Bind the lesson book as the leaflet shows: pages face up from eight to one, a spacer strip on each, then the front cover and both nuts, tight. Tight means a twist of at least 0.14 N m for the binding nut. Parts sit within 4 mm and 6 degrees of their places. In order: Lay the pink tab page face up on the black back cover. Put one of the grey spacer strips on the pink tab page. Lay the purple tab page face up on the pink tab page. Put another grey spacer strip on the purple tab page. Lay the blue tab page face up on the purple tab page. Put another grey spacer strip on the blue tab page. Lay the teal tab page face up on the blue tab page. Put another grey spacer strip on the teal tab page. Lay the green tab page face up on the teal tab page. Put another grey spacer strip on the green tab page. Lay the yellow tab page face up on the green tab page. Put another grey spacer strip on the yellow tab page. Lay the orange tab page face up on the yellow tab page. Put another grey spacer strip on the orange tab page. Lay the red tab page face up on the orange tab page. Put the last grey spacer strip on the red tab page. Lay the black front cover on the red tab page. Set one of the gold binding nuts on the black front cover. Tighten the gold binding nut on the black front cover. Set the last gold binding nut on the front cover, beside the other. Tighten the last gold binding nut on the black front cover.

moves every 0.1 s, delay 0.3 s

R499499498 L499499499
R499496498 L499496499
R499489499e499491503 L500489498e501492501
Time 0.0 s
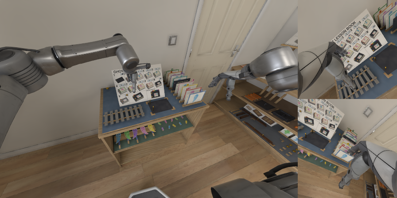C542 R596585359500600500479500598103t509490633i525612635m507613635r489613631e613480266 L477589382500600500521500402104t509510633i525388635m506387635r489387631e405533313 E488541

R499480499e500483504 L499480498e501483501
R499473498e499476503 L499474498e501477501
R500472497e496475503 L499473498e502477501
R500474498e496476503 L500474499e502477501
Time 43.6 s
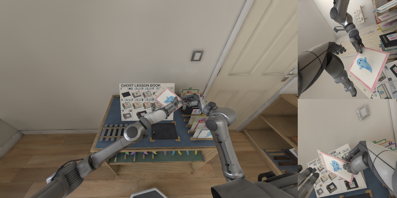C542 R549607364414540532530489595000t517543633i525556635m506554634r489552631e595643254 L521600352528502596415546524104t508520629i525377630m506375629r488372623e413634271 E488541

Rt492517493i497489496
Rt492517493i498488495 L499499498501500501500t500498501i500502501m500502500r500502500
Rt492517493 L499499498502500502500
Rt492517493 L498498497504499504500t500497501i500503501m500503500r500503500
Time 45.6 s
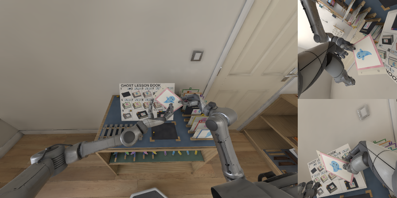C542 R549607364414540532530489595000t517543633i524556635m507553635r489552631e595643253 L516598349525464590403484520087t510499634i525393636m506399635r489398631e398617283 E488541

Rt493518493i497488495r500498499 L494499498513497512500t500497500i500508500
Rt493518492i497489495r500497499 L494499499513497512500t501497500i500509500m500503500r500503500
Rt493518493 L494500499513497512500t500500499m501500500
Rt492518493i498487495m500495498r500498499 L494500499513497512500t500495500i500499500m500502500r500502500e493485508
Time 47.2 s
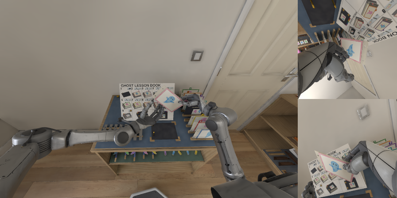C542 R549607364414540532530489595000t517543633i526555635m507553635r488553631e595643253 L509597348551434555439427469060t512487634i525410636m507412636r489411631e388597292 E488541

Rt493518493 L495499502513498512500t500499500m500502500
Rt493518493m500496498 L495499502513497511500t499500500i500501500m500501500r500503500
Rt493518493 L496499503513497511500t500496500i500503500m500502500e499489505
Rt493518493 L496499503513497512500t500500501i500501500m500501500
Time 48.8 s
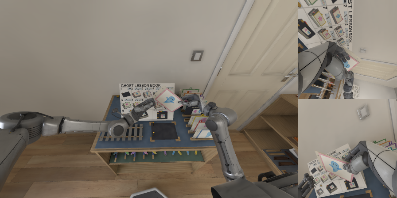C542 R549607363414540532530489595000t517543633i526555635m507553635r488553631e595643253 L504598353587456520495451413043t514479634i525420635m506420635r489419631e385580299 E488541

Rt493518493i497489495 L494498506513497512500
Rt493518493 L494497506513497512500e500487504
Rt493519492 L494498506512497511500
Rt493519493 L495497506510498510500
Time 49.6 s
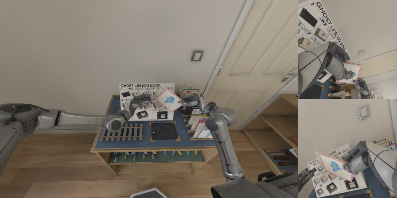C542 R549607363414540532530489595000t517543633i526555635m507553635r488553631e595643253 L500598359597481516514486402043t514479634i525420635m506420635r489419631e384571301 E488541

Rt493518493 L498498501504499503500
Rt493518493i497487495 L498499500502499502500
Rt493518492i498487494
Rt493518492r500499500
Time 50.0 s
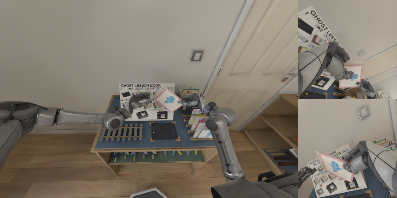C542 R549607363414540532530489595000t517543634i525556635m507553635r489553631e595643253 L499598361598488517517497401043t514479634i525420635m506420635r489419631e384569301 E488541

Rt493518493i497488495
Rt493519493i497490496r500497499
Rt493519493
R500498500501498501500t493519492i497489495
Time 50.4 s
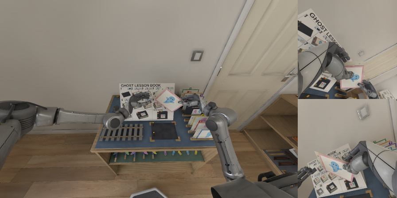C542 R549607363414540532530489595000t517542633i526554635m507553635r488553632e595643253 L499598361598489518518499402043t514479634i525420635m506420635r489419631e384569301 E488541

R500497501501497503500t493519492
R500496501501496504500t493519492
R499495502501495504500t493519492i496490495
R499495503501494505500t493519492
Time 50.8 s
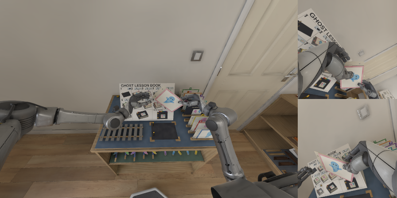C542 R549606364414540531529488595000t517543634i526555635m507553635r488553632e596643253 L499598361598489518518499402043t514479634i525420635m506420635r489419631e384569301 E488541

R499494504501493506500t493518493i497489495
R500493504501492507500t493518493i497487494
R501492504501491508500t493518493
R500492504501491508500t493518493
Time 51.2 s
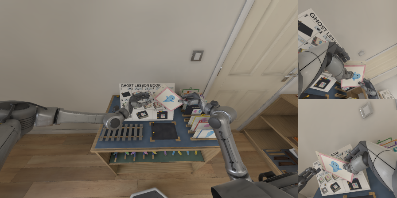C542 R548605365410534525523489597000t517543633i525556635m507553635r488552632e600641255 L499598361598489518518499402043t514479634i525420635m506420635r489419631e384569301 E488541

R500492505502492508500t493518493i498486494
R500492505502492508500t493518493
R499492506501491508500t493518492i498487494
R499492505501491508500t493519492i497489495
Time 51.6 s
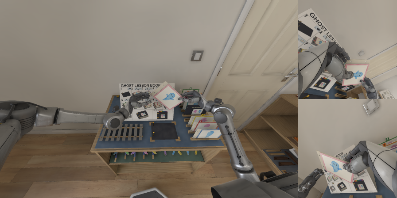C542 R548602366404524514512490599000t517543633i524556635m507553635r488552631e606638258 L499598361598489518518499402043t514479634i525420635m506420635r489419631e384569301 E488541

R500493505501491508500t493519492i497490496
R499494504501492507500t493519492
R499494504501493506500t493519492
R499494503501494505500t493519492
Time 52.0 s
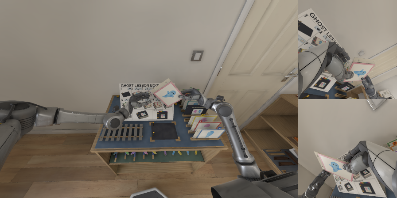C542 R548598369401513502501488599000t517542634i526554635m507553635r488553632e608635263 L499598361598489518518499402043t514479634i525420635m506420635r489419631e384569301 E488541

R499495502501495504500t493519492
R499495502501496504500t493519493
R499496501501497503500t493519493i496489495
R499497501501498502500t493519492
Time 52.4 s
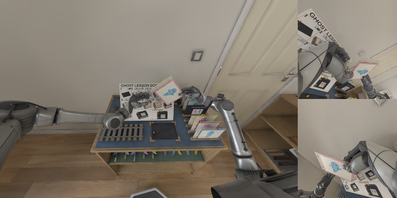C542 R548596370400504492492487599000t517542633i526555635m507553635r488553632e607634268 L499598361598489518518499402043t514479634i525420635m506420635r489419631e384569301 E488541

R499497500500498501500t493519492
R499498499t493519492i498488494
Rt493518492i498487494
Rt493518492i497488494
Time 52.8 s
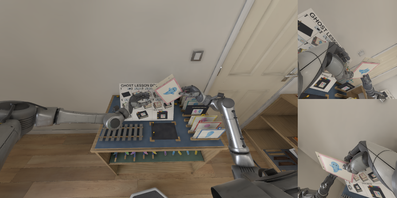C542 R548595371401499487488485598000t517543634i525555635m507553635r488552631e606634271 L499598361598489518518499402043t514479634i525420635m506420635r489419631e384569301 E488541

Rt493519492i496490495
Rt493519493i497490496r501497499
Rt493519493i497488495
Rt493518493
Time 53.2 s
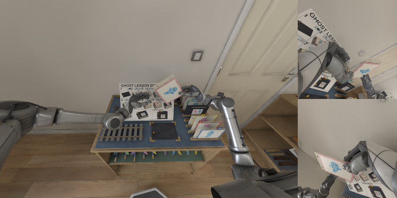C542 R548595371401499486486485598000t517542633i526554635m507553635r488553632e606634272 L499598361598489518518499402043t514479634i525420635m506420635r489419631e384569301 E488541

Rt493519492
Rt493519492i498487494
R499499499t493519492
Rt493518492
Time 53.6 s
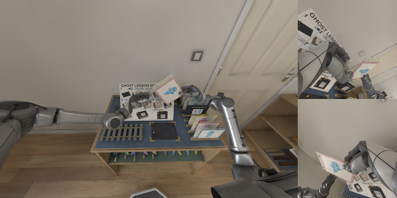C542 R548595371401499486487485598000t517543633i524555635m507553635r489552631e606634272 L499598361598489518518499402043t514479634i525420635m506420635r489419631e384569301 E488541

Rt493519492 L500499499t500498500i500501500m500501500r500502500
R499499498t493519492i497489495 L503499499
Rt493519492 L507499500
Rt493519493 L512500501500500499500t500497499i500501500r500501500
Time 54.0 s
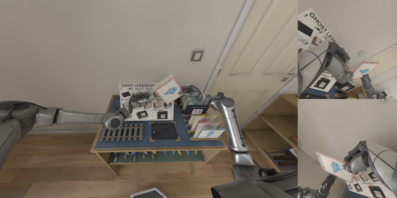C542 R548595371401499486487485598000t517542633i525555635m507553635r489552632e606634272 L499598361598489518518499402043t514479634i525420635m506420635r489419631e384569301 E488541

Rt493519492i498487494 L517500502499500498500t501492499i500503500m500502500r500502500
Rt493519492 L520500502499499498500t500499500i500502500e518507510
Rt493519493i498488495 L522500502t500497500i500502500r500502500
Rt493519492i497489495r500497499 L522499503499499499500t500502500
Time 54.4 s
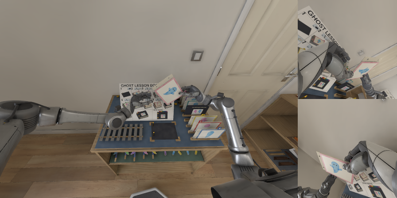C542 R548595371401499486487485598000t517543633i524555635m507553635r489552631e606634272 L502598362598489517517499402040t514477634i525421635m506421635r489421631e386570302 E488541

Rt493519492m499497498 L522499503t500499500r500502500
Rt493519492 L521498502t500494499i500503500m500502500
Rt493519492 L519497502t500499500i500502500r500502500
Rt493519493m500496498 L517496501t500499500i500501500m500501500
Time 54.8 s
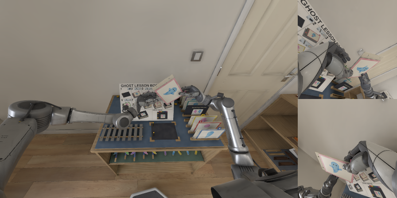C542 R548595371401499486487485598000t517542633i525555635m507553635r489552632e606634272 L511599363597487518518497402034t515473634i525424635m506423635r489423631e393574306 E488541

Rt493518493 L514497501t500496499i500503499m500502499r500502500
Rt493519493r500497498 L512497500t500500501i500502500m500502500
Rt493519493 L509497501t499500500i500500501m500500501r500503500
Rt493519492m499497499 L508498500t500495499i500503500m500501500
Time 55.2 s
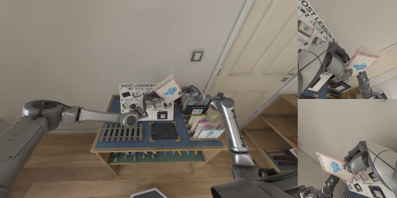C542 R548595371401499486487485598000t517543633i525555635m506553635r489552632e605634272 L519598365597487519518497402030t515471634i525426635m506424635r489425631e400576309 E488541

Rt493519492r500498499 L506498499t500500501i500501500m500502500
Rt493519492 Lt500499500i500502500m500501500
Rt493519492m500496498 Lt500494498i500504499m500503499
Rt493518493 L499499499t500501500i501500500m500502500
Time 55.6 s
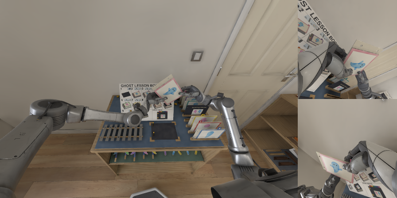C542 R548595371401499486487485598000t517543634i525555635m507553635r489552631e605634272 L524598366597487519518497402026t515469634i525428635m506426635r489428631e404576311 E488541

Rt493518493 Li500498500
Rt493518492
Rt493519492
Rt493519492 Lt500498500i500503500m500503500r499503500
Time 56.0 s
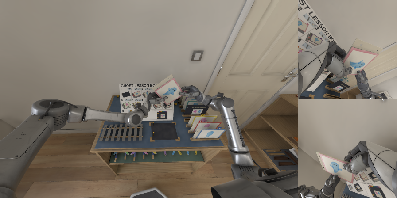C542 R548595371401499486487485598000t517543634i525555635m507553635r489552631e605634272 L524597366597487519519497402019t516465633i525432635m506429635r489429631e404576311 E488541

Rt493519493 Lt501496500i500504500m500505500r499505500
Rt493519493 Lt501496500i500504500m500505500r500505500
Rt493519492 Lt501496500i500504500m500505500r500505500
Rt493519492 Lt501496500i500504500m500505500r500505500
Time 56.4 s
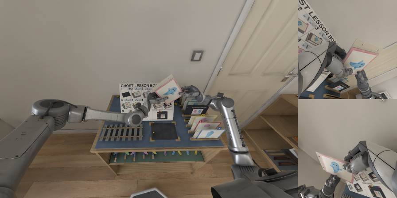C542 R548595371401499486487485598000t517543633i525555635m507553635r489552631e605634272 L524597366597487519519497402021t516468634i525430635m506431635r489430631e404576311 E488541

Rt493519492 Li500504500m500505500r500505500
Rt493519492 Lt501497500i500504500m500505500r500505500
Rt493519492 Lt501497500i500504500m500505500r500505500
Rt493518492 Lt501497500i500505500m500505500r500505500
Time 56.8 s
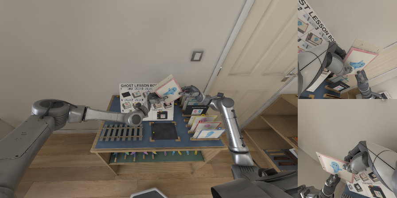C542 R548595371401499486487485598000t517543634i525555635m507553635r489552631e605634272 L524597366597487519519497402011t516463634i525435635m506437635r488436631e404576311 E488541

Rt493518492 Lt500501500i500505500m500501500
Rt493518493 Li500505500r500501499
Rt493518493 Lt501489497i499504498m500504498r500502499
Rt493518493 Lt503477492i498508496m500507497r500503499
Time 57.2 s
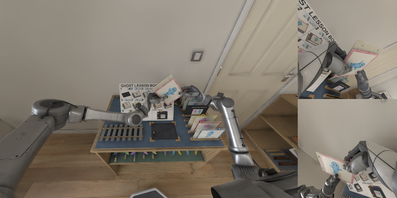C542 R548595371401499486486485598000t517543633i525555635m507553635r489552631e605634272 L524597366597487519519497402003t517461635i525441635m506442636r488443632e404576311 E488541

Rt493519493 Lt504467486i497514493m500510496r500504498
Rt493519493 Lt503470486i497515493m499510495r500505498
Rt496510496i499493497m500498499r500499500 Lt503470487i497516493m499511495
Rt500501500i500499500m500499500r500501500 Lt503471487
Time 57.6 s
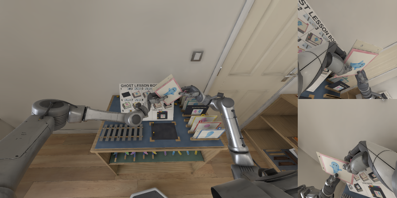C542 R548595371401499486486485598000t517543633i525555635m507553635r489552631e605634272 L524598366597487519519497402000t517459634i524443635m507443635r488443632e404576311 E488541

Rt500499500i499500500m500501500 Lt503471486
Ri499500500 Lt503470486
Rt500500499i500501499m500502499r500502500 Lt503470486i497516492
Rt500499499m500502500r500502500 Lt503471486m498510494
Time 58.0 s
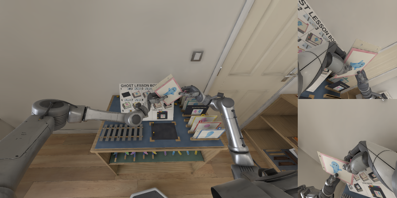C542 R548595371401499486487485598000t517541634i525557636m507553635r489552631e606634272 L524598366597487519519497402000t517459634i524443635m507444636r488444631e404576311 E488541

Rt499496499i500504499m500505500r500505500 Lt503471486
Rt499491500i501511500m500511501r500508500 Lt503471486
Rt498487500i500514500m500513500r500512500 Lt503471487i498518492m500510495r501502499
Rt498491501i500510501m500512501r500514500 Lt502472487
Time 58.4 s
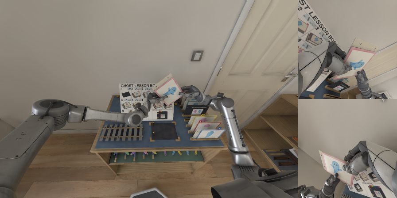C542 R548595371401499486487485598001t517539633i525558635m507555635r489554631e605634272 L524598366597487519519497402000t517458634i523442635m506444635r488445631e404576311 E488541

Rt499497501 Lt502472487r500501500
Lt502472487i501520491
Rt500502500i500499500 Lt502472487i501519491r500502499
Rt500502500 Lt501472487
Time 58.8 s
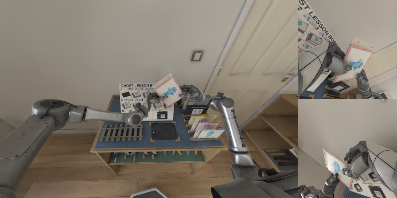C542 R548595371401499486487485598028t515527634i525572635m507570635r489569631e605634272 L524598366597487519519497402000t517458634i520441635m506444635r489447630e404576311 E488541

Lt501472487i497517492r500504498
Lt502469486i493510496
Lt502469486i494510495m499509495
R501499499 Lt502470486i495514493
